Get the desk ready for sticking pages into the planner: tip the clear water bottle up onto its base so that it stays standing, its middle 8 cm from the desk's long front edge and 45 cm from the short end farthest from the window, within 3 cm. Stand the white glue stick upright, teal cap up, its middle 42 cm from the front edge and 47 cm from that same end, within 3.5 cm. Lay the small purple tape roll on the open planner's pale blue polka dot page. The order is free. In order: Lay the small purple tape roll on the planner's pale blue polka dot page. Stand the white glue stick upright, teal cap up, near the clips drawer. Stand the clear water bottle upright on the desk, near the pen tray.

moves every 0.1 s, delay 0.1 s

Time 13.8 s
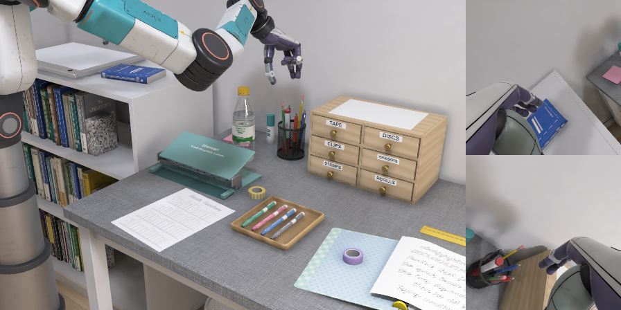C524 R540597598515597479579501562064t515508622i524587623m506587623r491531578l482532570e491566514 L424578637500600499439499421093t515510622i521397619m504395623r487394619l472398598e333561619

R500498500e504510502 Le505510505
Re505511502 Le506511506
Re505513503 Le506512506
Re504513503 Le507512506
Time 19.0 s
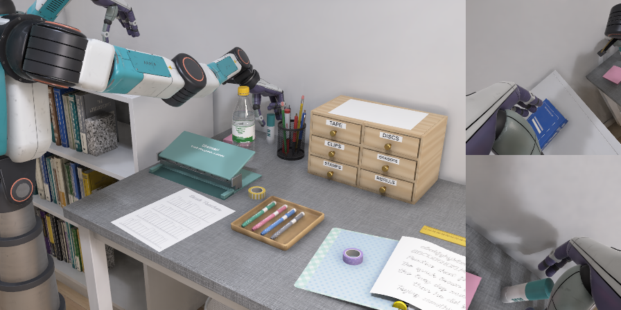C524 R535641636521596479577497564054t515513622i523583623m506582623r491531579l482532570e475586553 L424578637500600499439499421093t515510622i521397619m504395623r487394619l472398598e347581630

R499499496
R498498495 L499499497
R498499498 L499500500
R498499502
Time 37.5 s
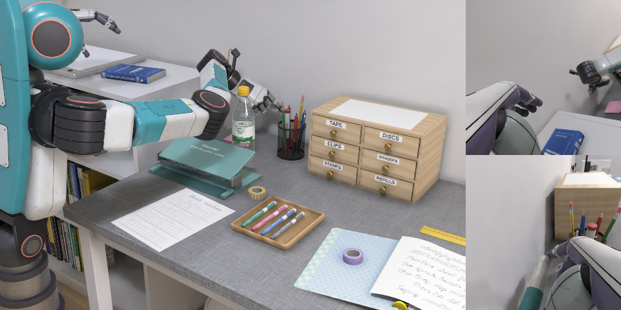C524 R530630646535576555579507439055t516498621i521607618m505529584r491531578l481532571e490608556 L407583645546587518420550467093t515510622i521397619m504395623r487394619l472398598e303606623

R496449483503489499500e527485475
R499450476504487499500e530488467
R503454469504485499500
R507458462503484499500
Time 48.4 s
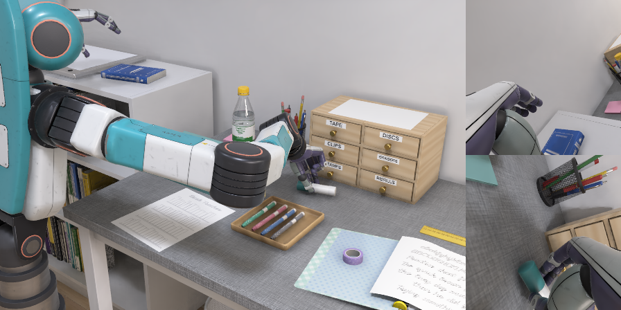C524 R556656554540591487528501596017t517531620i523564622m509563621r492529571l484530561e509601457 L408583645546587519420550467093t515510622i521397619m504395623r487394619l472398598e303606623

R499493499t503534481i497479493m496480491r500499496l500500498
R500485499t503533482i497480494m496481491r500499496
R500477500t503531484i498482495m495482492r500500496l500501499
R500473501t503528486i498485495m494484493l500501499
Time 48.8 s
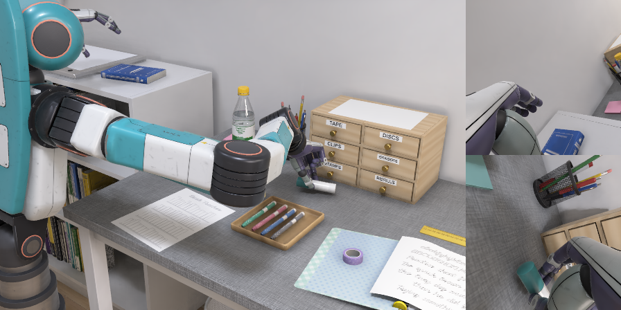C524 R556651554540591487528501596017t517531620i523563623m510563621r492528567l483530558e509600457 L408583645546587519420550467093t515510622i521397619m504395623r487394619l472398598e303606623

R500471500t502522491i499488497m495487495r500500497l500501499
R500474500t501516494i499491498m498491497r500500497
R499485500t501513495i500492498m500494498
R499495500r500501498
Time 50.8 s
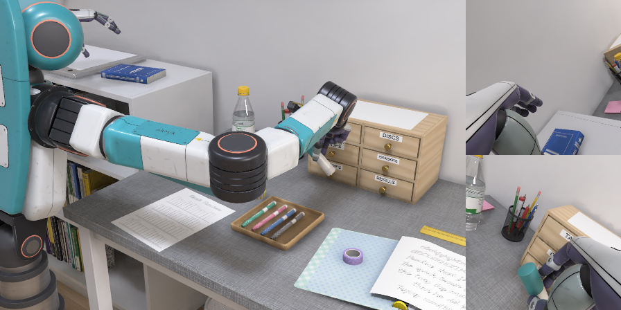C524 R558632551481596519537489592019t517528621i524563623m506561622r492529564l483531556e508596455 L408583645546587518420550467093t515510622i521397619m504395623r487394619l472398598e303606623

R504500494508501516500t501518494i499494499m500494498
R504501494508502516500t502519493i499493498m500493497
R503503495509502516500t502520493i499491498m499491497
R503504496509501516500 L498499499
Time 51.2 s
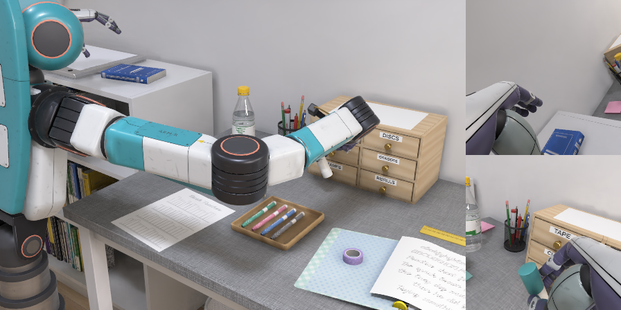C524 R560631548459586532543487590018t517529621i523563623m507561622r492529564l483531556e509598457 L408583645546587518420550467093t515510622i521397619m504395623r487394619l472398598e303606623

R503505496509501517500t502520493i499489498m499489496
R504506496509502517500t502519493 L500500500
R504509496508502516500t501516494i499492498m500492496
R503512496508501516500t501513496i499493499m500493497
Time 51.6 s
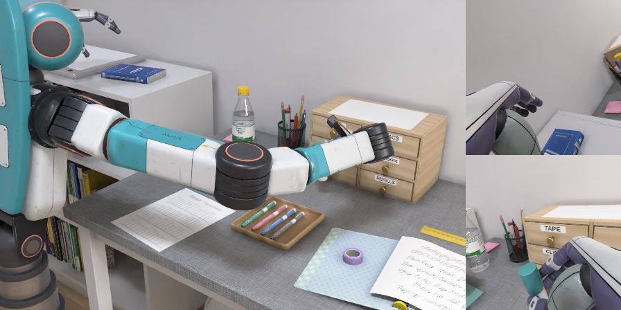C524 R561633547440567544548486587017t517529621i524563623m506560623r492529564l483531556e510603460 L408583645546587519420550467093t515510622i521397619m504395623r487394619l472398598e303606623

R501516497507501513500t501511497i499494499m500494498
R501522498505501510500t501510497i499495499m499495498
R500522498503501506500t501510497
R499519500t501509498i499496499
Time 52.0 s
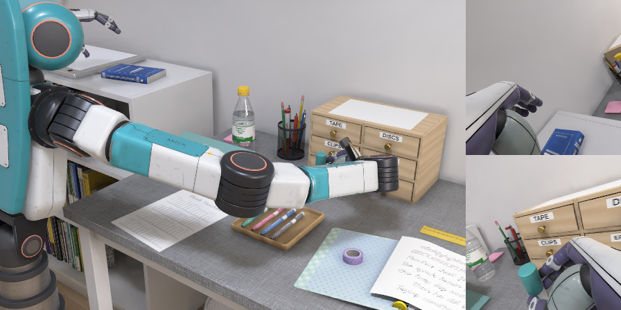C524 R561641546430551550552487585018t516528622i524562623m506560623r492529564l483531556e511609465 L408583645546587519420550467093t515510622i521397619m504395623r487394619l472398598e303606623

R499512500e499511504
R499505500t501511497m500495498e499507502
Rt501513496i500495499
Rt501512497
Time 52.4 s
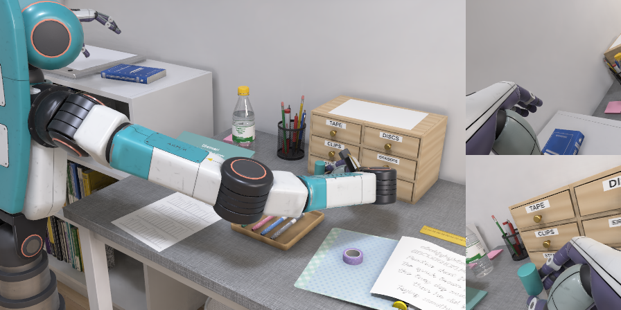C524 R561646546430550551552487584018t517528622i523562623m506560622r492529564l483531556e510613466 L408583645546587519420550467093t515510622i521397619m504395623r487394619l472398598e303605622

Rt501510497
Rt500505499i499498500m500498499r500500499
R501498500t500499500i499500500m499500500r500500499
Ri499501500m500501500r499500500
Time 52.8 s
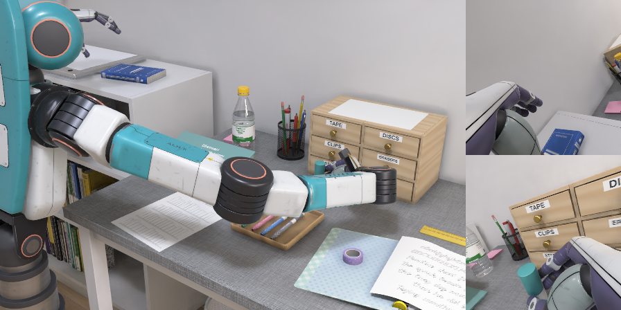C524 R561645546430550551552487584019t516527622i524562623m506560622r492529564l483531556e510613466 L408583645546587519420550467093t515510622i521397619m504395623r487394619l472398598e303605622

Ri500501500m500501500r499500500e500505501
R500498499t500500499i500501500m500501500r500500499
R500498499t500499500i500502500m500502500r500500499
R504493497t500495500i500506500m500506500r500500501l500500501e501503504
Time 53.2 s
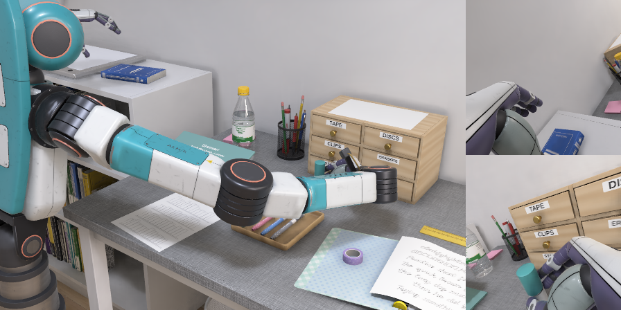C524 R561645546430550551552488584022t516526622i523564623m505561623r492529564l483531557e510615466 L408583645546587519420550467093t515510622i521397619m504395623r487394619l472398598e303606623

R508487495t500492500i500510500m500512500r500500505l500500506
R513480492t499490500i500512500m501514500r499502509l500500509
R517471489499501500500t499489500i500512500m501514500l500501510
R516463489496503500500t499489500i500511500m501513500r500501505l500501505 L499499499
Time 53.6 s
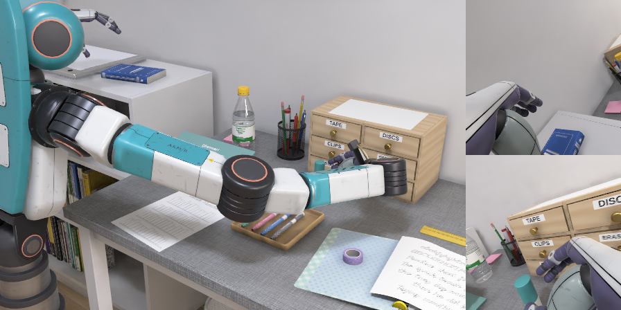C524 R567636543430551551553488584046t516516622i523577623m506576623r492530573l482531564e512613470 L408583645546587518420550467093t515510622i521397619m504395623r487394619l472398598e303606623

R512455493494505500500t499489500i500511500m500512500r500501503l500502504
R501452503491508500500t500489500i500511499m500512500r500501503l500501502
R486455515490509499500t500489500i500511498m500511500r500501503l500501502
R473461523491509499500t500488500i500511498m500511500l500500502
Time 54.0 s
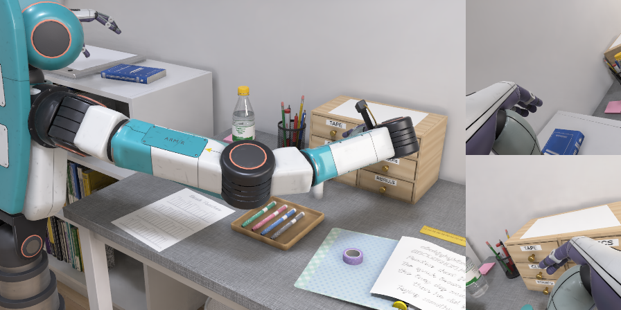C524 R569619543435556551560497580070t515504622i523589623m506589623r492531576l482532568e512606466 L408583645546587519420550467093t515510622i521397619m504395623r487394619l472398598e303605623

R465470528492510499500t500488500i500511497m500511500r500500501l500500503
R461479530494510499500i500510497m500511500
R459487531496509500500
R459492531498509500500
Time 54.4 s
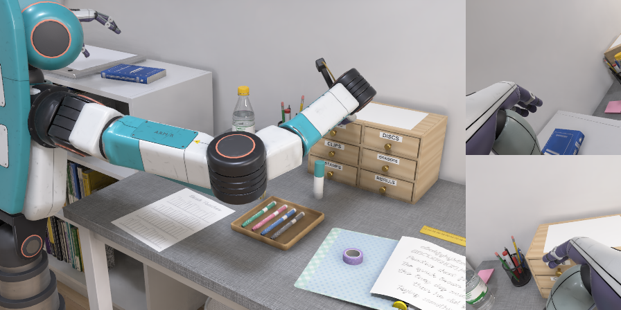C524 R551607557444564553572505569093t515491622i523603619m507604623r492531578l482532570e507595453 L407583645546587519420550467093t515510622i521397619m504395623r487394619l472398598e303605623

R460494531499509500500
R460498532501510500500
R460503535503511501500
R462508535505511501500
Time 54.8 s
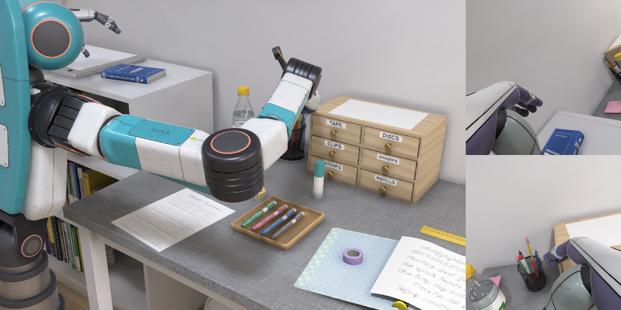C524 R536607570452564560581505559093t515490622i523604619m507605623r492531578l482532570e506594452 L408583645546587519420550467093t515510622i521397619m504395623r487394619l472398598e303605623

R466513535508512502500
R472519532510512502500
R479526529511512503500e506516514
R485528525509509502500e505520516
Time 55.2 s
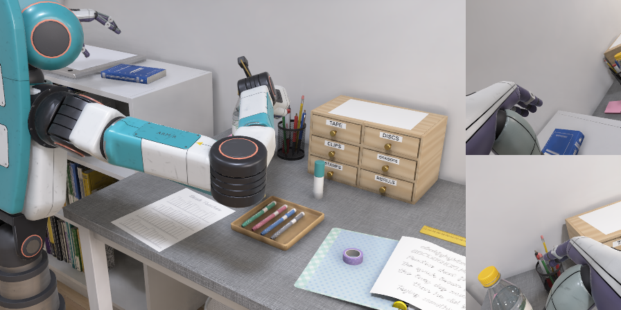C524 R522615587464553577591500542093t515490622i523604619m507605623r492531578l482532570e509601457 L408583645546587519420550467093t515510622i521397619m504395623r487394619l472398598e303606623

R490525522e505523518
R495518514501501501500
R499508507
R500501501
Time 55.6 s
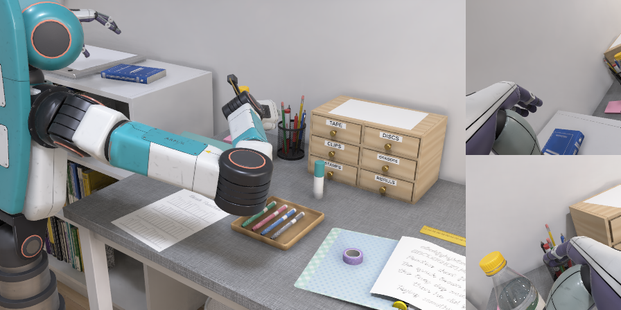C524 R519623594466549580592500539093t515490622i523604619m507605623r492531578l482532570e510608463 L408583645546587519420550467093t515510622i521397619m504395623r487394619l472398598e303606623

hold
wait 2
Rm499500500r499501506l500500502
Ri499500500r498511526l498506516
Ri498500500m498500500r495540542l494527532
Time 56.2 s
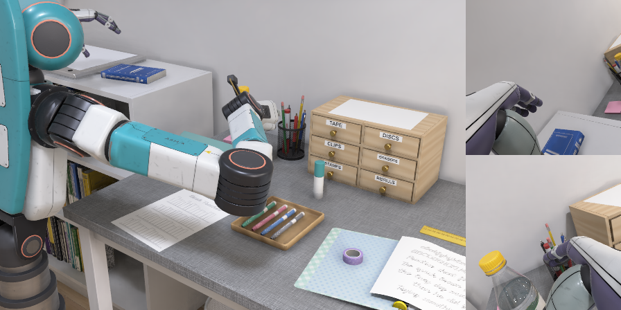C524 R519623593466550580592500539093t515490622i523604619m506605623r491531579l482532571e510608463 L408583645546587519420550467093t515510622i521397619m504395623r487394619l472398598e303606623

Rm498500500r498563536l491556530
Rr500559517l492561513
Rr498536501l495542499
Rr499516497l499520493
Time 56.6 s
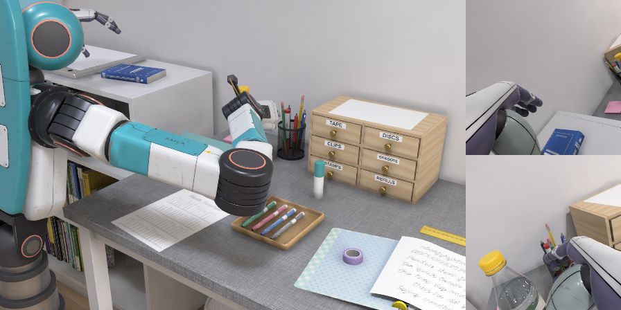C524 R519623593466550580592500539093t515490622i522604619m504605623r488587623l473581606e510608463 L408583645546587519420550467093t515510622i521397619m504395623r487394619l472398598e303606623

Rr499508498
R498504505l500504498
R495511513
R493518519
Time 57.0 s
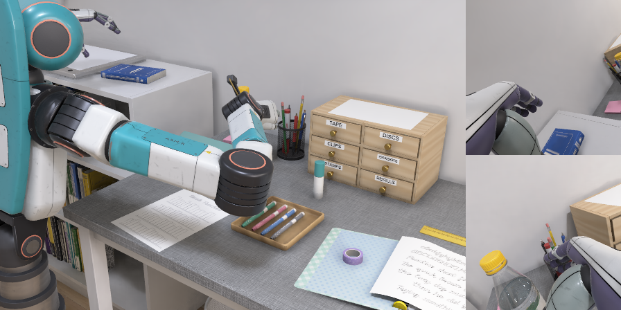C524 R518624595466549580592500540093t515490622i521604619m504605623r487605620l472601599e511611466 L407583645546587519420550467093t515510622i521397619m504395623r487394619l472398598e303606622

R492520521
R492519520
R493518518
R493515514
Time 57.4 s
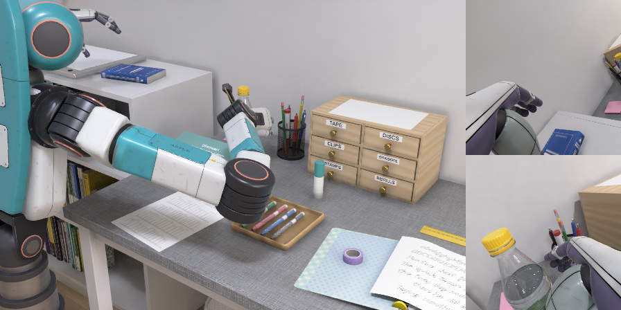C524 R515632603466550580592500539093t515490622i521604619m504605623r487605620l472601599e511618473 L408583645546587519420550467093t515510622i521397619m504395623r487394619l472398598e303606623

R494510511
R496506507500500499500
hold
hold
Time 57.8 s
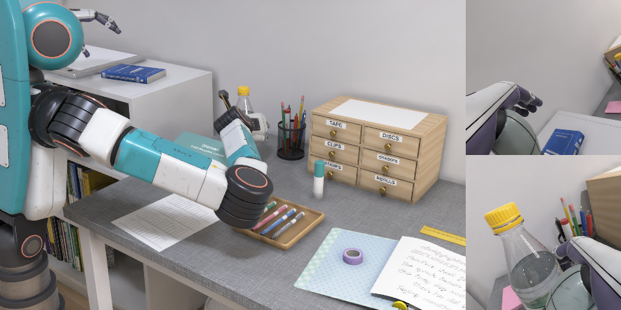C524 R513637608466550580592500539093t515490622i521604619m504605623r487605620l472601599e510624478 L408583645546587519420550467093t515510622i521397619m504395623r487394619l472398598e303606623

hold
Rt500504500i500497501m500496500r500497500l500498501
Rt500507500i500493502m500493500r500493500l500495503
Rt500510500i500491503m500490500r500490500l500493504
Rt500511500i500491502m500489500r500489500l500493503
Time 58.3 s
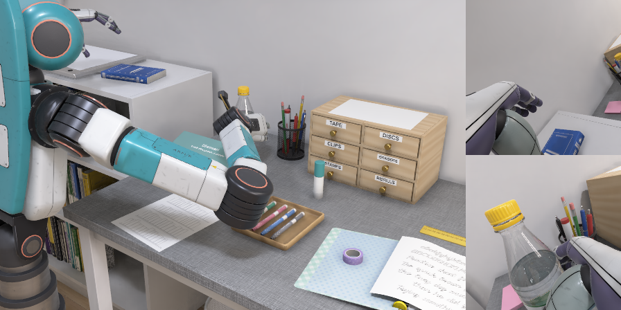C524 R513637608466550580592499539089t515495622i521599620m504600623r488600620l472598600e510624478 L408583645546587519420550467093t515510622i521397619m504395623r487394619l472398598e303606623

Rt500511500i500492502m500489500r500489500l501493503
Rt500511500i500492502m500488500r500489500l501493503
Rt500510500i500491501m500488500r500490500l501494502
Rt500508500i500489501m500488500r500490500l500493502
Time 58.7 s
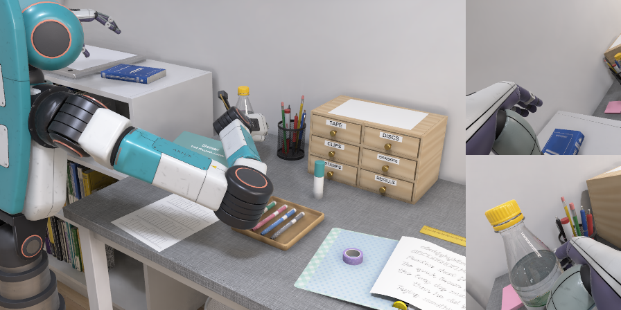C524 R513637608466550580592499539068t515506622i521590623m504588623r488588620l472590604e510624478 L408583645546587519420550467093t515510622i521397619m504395623r487394619l472398598e303606623

Rt500506500i500495500m500489500r500490500l500492502
Rt500496500i500502500m500500499r500500499
R499499500t501517498i499494500m500497499r500498499
Rt502536491i499482499m500492497r500496499
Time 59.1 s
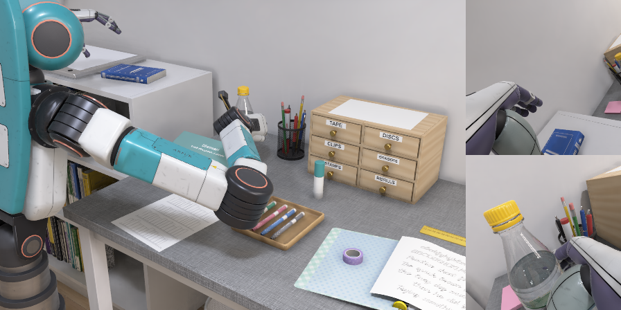C524 R513637608466550580592499539057t515509622i521583623m504579623r487580620l472582606e510624478 L408583645546587518420550467093t515510622i521397619m504395623r487394619l472398598e303606623

R500499500t504546485i499475497m500488497r500494500 L500500500
R500499500t503543486i500478498m501487497r500493500 L499500500
Rt503545482i500476495m501482496l500497501
Rr501493499l500495501
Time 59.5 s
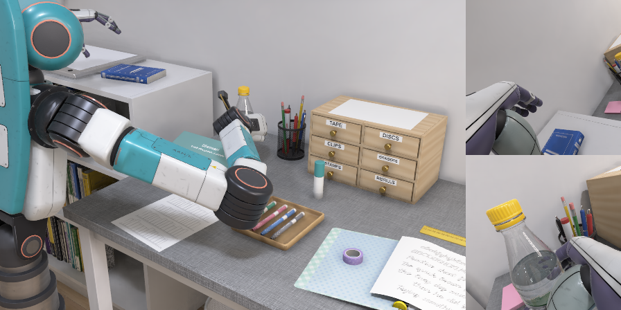C524 R513637608466550580592500540049t516514622i521579623m504579622r487580620l472580606e510624478 L408583645546587519420550467093t515510622i521397619m504395623r487394619l472398598e303605622

R500499500
R500499499i499478496r501492499 L500499499
hold
hold
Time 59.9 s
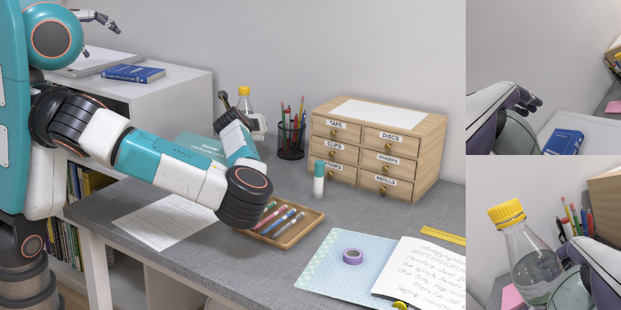C524 R513637608466550580592499539048t517515622i521578623m504579623r488580619l472576607e510624479 L408583645546587519420550467093t515510622i521397619m504395623r487394619l472398598e303605623

R500493500
R500484499
R500472500e505487502
R500463500t502543483m500481496e506483504
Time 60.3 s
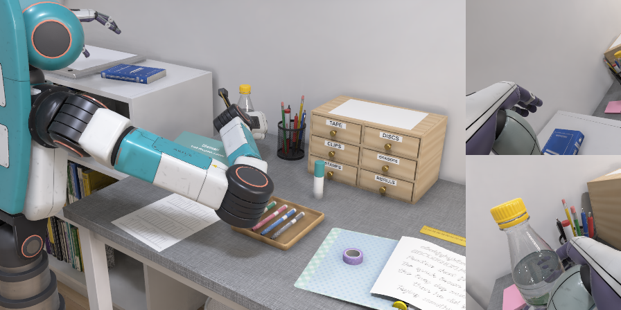C524 R513633608466550580592500540048t516516622i520578623m504579623r488580619l472576607e511621479 L408583645546587519420550467093t515510622i521397619m504395623r487394619l472398598e303605623

R500460500e506484505
R499461499e506485505
R499471499
hold
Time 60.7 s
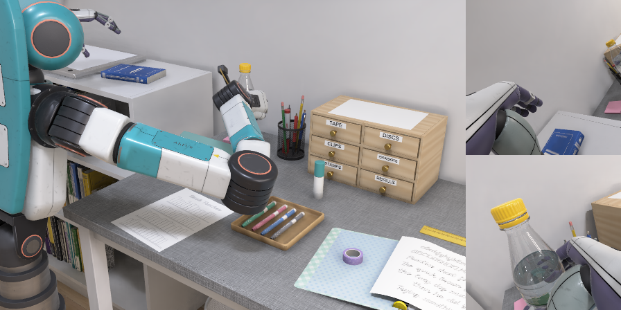C524 R513617609466550580592499539048t516515622i520578623m503579623r487580619l472576607e514615481 L408583645546587519420550467093t515510622i521397619m504395623r487394619l472398598e303606623

hold
R500499500t501543482
hold
R500489497500498500500
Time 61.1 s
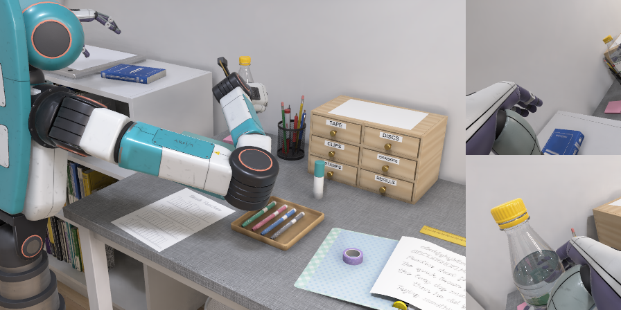C524 R513616609466550580592499540048t516516622i520578623m503579623r487580619l472576607e514615481 L408583645546587519420550467093t515510622i521397619m504395623r487394619l472398598e303606623

R500477494500496500500
R500468486500493500500
R499467476500490500500
R498471464500489500500
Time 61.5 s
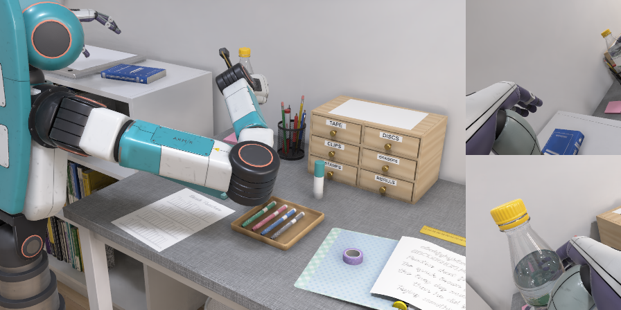C524 R513608606461550577589500545048t515516622i520578623m503579623r487580620l472576607e514610479 L408583645546587518420550467093t515510622i521397619m504395623r487394619l472398598e303606623

R496476456500488500500
R495484451500488500500
R495490447500489500500
R495495447500489500500
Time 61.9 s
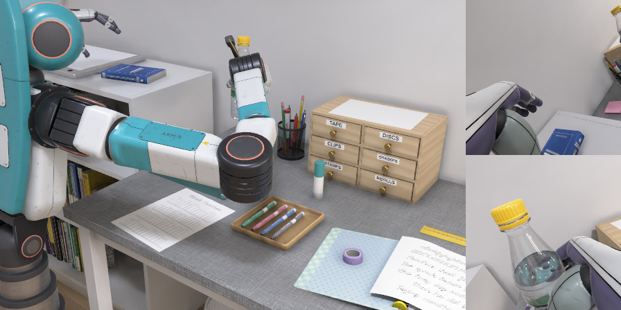C524 R511598585447550569579500561048t515516622i520578623m503579623r487580620l472576607e507595454 L408583645546587518420550467093t515510622i521397619m504395623r487394619l472398598e303606623

R495497448500489500500
R496500449500490500500e467471460
R496502449500490500500e468481466 L499499499
R496505449500490500500e469489471 L501500500
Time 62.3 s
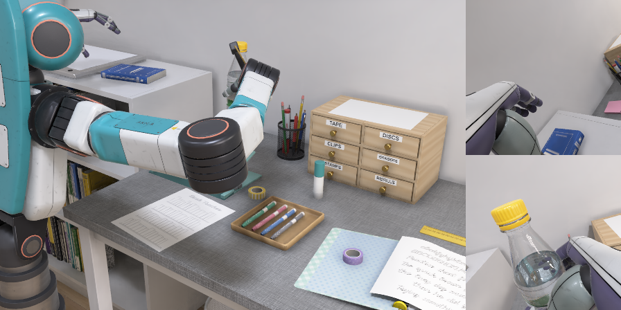C524 R508597565438550561570499571048t514516622i520578623m503579623r487580620l472576607e497584439 L407583645546587519420550467093t515510622i521397619m504395623r487394619l472398598e302605622

R496507449500490500500e469496472
R496507449500491500500e472505477 L500499500
R496508448499491500500e474514479
R496511449499490500500e476519481
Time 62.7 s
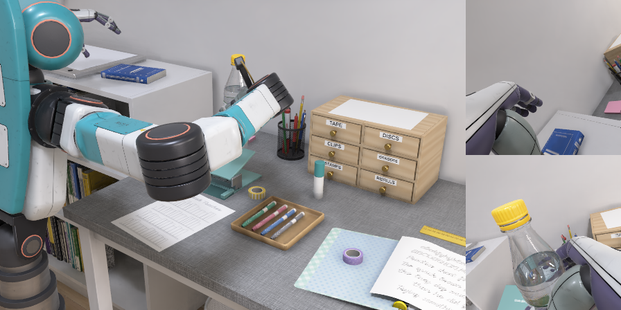C524 R506600543431549553560499580048t514516622i520578623m503579623r487580620l472576607e483582426 L408583645546587518420550467093t515510622i521397619m504395623r487394619l472398598e303606623

R497513450499490501500e478520484
R497516451499491501500e478516486
R496518451499491500500
R495519451499491500500e481512490
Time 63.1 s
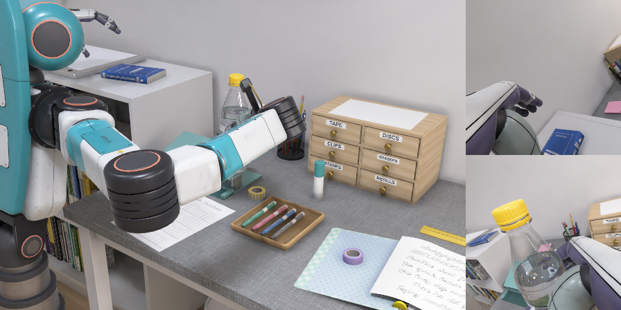C524 R505605521425549543549499587048t514516622i520578623m503579623r487580620l472576607e472590419 L408583645546587518420550467093t515510622i521397619m504395623r487394619l472398598e303606623

R495520451499492500500e481516491 L500500500
R495522453499493500500e483512493
R495524455499495501500
R495528459499497501500 L499499500
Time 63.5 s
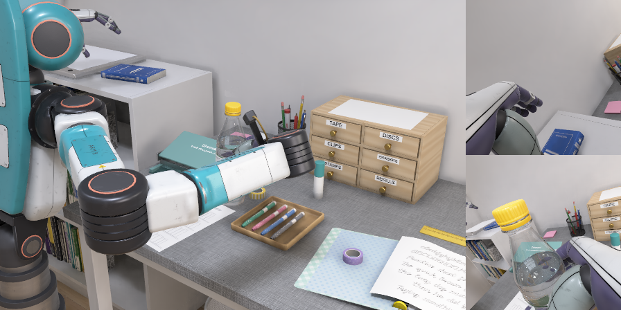C524 R502614500421550535540499592047t514516622i520578623m503579623r487580620l472576607e464595415 L408583645546587518420550467093t515510622i521397619m504395623r487394619l472398598e303606623

R495533464i501478496m501481494r500492499l499499500
R497533476
R499531489
R500525496
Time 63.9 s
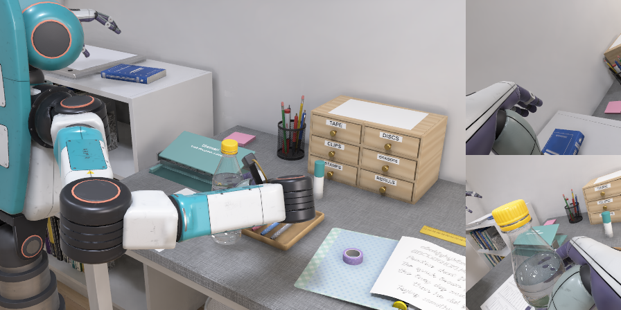C524 R501628485419549533538499593047t514516622i521577623m504579623r487581620l472576607e457597413 L408583645546587519420550467093t515510622i521397619m504395623r487394619l472398598e303606623

R500519498
R500511499
hold
hold
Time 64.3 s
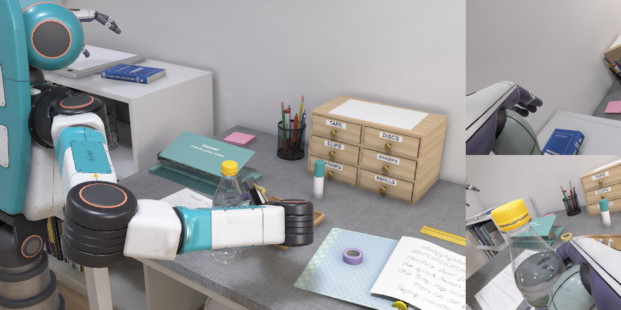C524 R501637484419549533537500593047t514516622i521577623m504579623r487580619l471576607e459599413 L408583645546587519420550467093t515510622i521397619m504395623r487394619l472398598e303606623

hold
R500500499t503542483i499480497m501482495l501499500
R500501500t501521495i500491499m500491498r500496500
R500501501t501500500i500500499m499500500r500499500l499500500
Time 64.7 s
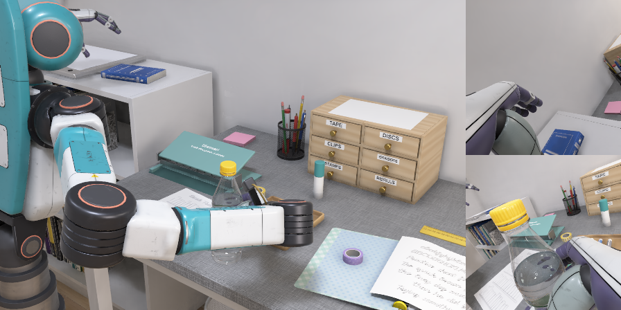C524 R501637484419550532537500593047t515516622i521577623m504579623r487580619l472575607e458599413 L408583645546587518420550467093t515510622i521397619m504395623r487394619l472398598e303606623

Rt500499500i501500500m500501500r500501500l499501500
R500500500500500500500i500499500
Rt498501500i500500501m500501500r500501500l500502500
Rt498500499i499500500r500502500l500502500
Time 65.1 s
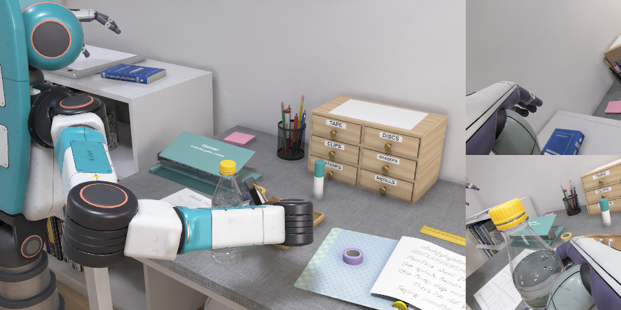C524 R501637484419550532537500593053t516512623i522580622m504581623r487582619l471576607e459599413 L408583645546587519420550467093t515510622i521397619m504395623r487394619l472398598e303606623

R500500499t498497499i500504500m500505500r500506500l501505499
Rt498494499i499508500m500508500r500508500l501509498
Rt499491499i499512499m500510500r500510500l502509498
Rt499490499i499510499m500510500r500510500l501509497
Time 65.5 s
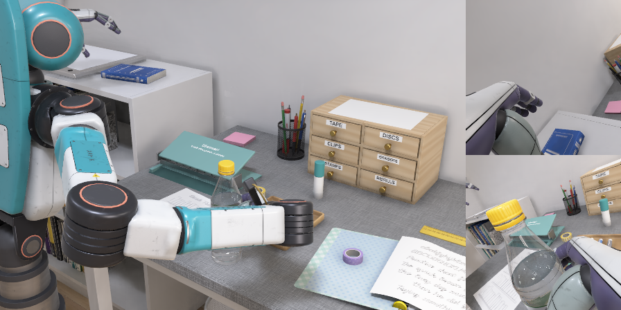C524 R501637484419550532537500593064t515507622i521586623m504587623r487589620l472583606e459599413 L408583645546587519420550467093t515510622i521397619m504395623r487394619l472398598e303606623

Rt500492500i500509498m500511500r500510500l500508497
Rt501492501i500508498m500511500r500511500l500508497
Rt501492501i500509498m500510500r500509500l500508496
Rt501492500i500507498l499508496
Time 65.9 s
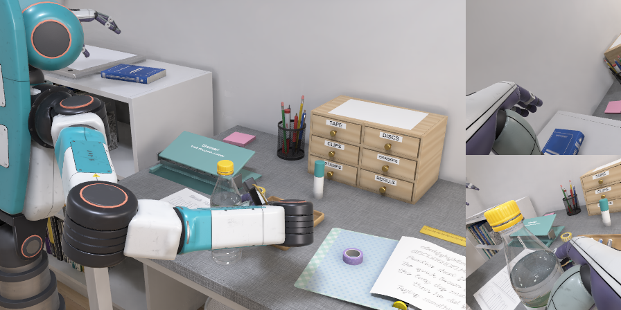C524 R501637484419550532537500593085t514498622i521597621m504599623r487600620l473592603e459599413 L408583645546587519420550467093t515510622i521397619m504395623r487394619l472398598e303606623

Rl499507496
hold
hold
hold
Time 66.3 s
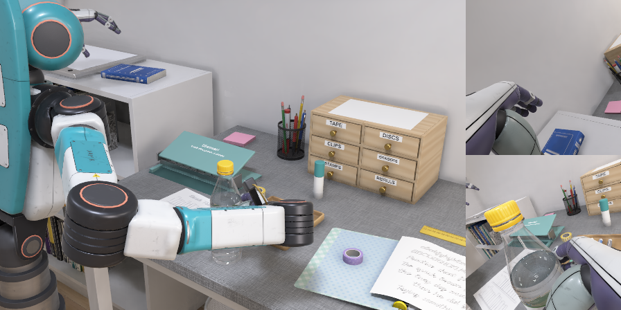C524 R501637484419550532537500593093t515490622i521603619m504605623r487606620l472601599e459599413 L408583645546587519420550467093t515510622i521397619m504395623r487394619l472398598e303606623

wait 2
R504496498
R510490495
R516485492
R520481490
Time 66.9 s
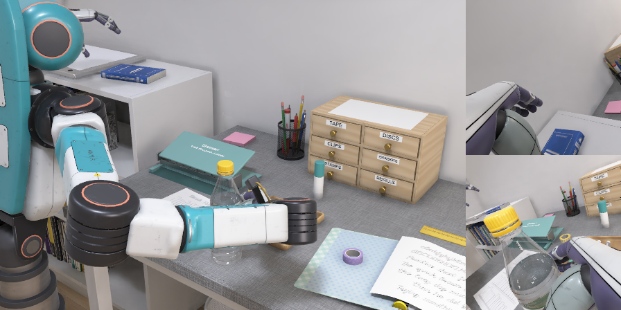C524 R504634482419550532537500593093t515490622i521604619m504605623r487606620l472602598e461598414 L408583645546587519420550467093t515510622i521397619m504395623r487394619l472398598e303606623

R524476490
R528472490
R529472490
R527474490
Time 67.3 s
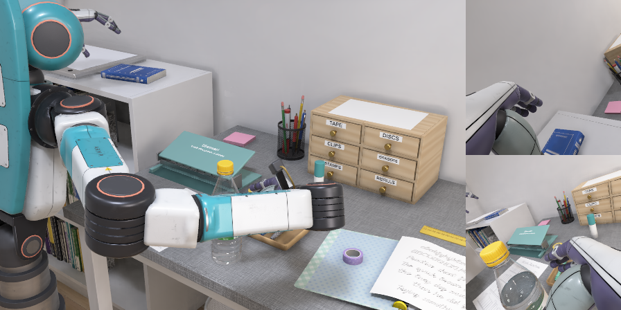C524 R513625479420550532537500593093t515490622i521604619m504605623r487606620l472602598e467596416 L408583645546587519420550467093t515510622i521397619m504395623r487394619l472398598e303606623

R522478491
R518482492
R512488494
hold
